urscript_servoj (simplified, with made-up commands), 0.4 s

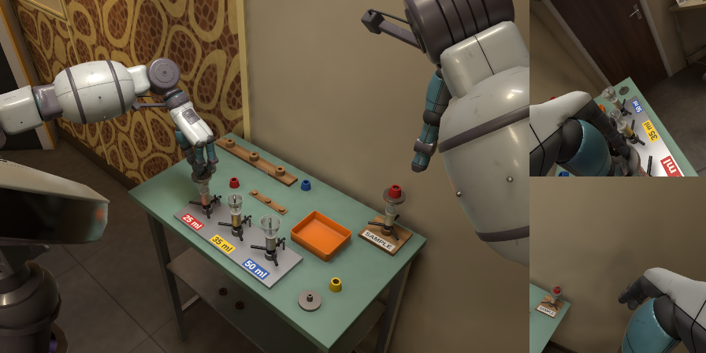R joints 114 37 -47 107 67 -115 55, 678 -143 545, 0 0 -100, 100 0 0, 119, tips 21 -13 152, 30 130 154, 6 130 155. L joints 89 78 -68 94 124 -75 -73, 613 469 175, 0 -6 -100, -14 99 -6, 0, tips 23 -46 154, 34 -65 155, 9 -68 155. Torso joints 482. Base. Camera 120 -386 934, 50 59 -63, 75 -66 -2
right: servoj([1.9871, 0.6380, -0.8186, 1.8735, 1.1612, -2.0113, 0.9527])
right: rq_move(0)
right: set_thumb([0.021, -0.013, 0.152])
right: set_index([0.030, 0.130, 0.154])
right: set_middle([0.006, 0.130, 0.155])
left: servoj([1.5512, 1.3698, -1.1800, 1.6329, 2.1632, -1.3173, -1.2680])
left: rq_move(254)
left: set_thumb([0.023, -0.046, 0.154])
left: set_index([0.034, -0.065, 0.155])
left: set_middle([0.009, -0.068, 0.155])
set_torso([0.482])
set_base([0.000, 0.000, 0.0000])

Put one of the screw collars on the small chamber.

right: servoj([1.9896, 0.6375, -0.8170, 1.8733, 1.1629, -2.0131, 0.9533])
left: servoj([1.6656, 1.1210, -1.2337, 1.4129, 2.0812, -1.9275, -1.9090])
left: rq_move(255)
left: set_thumb([0.022, -0.052, 0.152])
left: set_index([0.033, -0.062, 0.154])
left: set_middle([0.009, -0.066, 0.154])
set_base([0.000, 0.000, -0.0002])
